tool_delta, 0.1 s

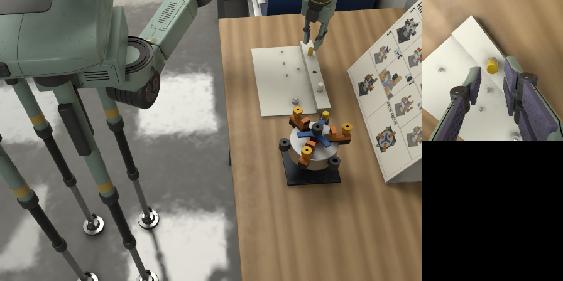R 279 924 1102, 0 100 0, 82 0 -58, 27. Base. Camera 1009, -3 79 61, 100 4 0

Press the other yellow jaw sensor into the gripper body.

R500500505 B500500500
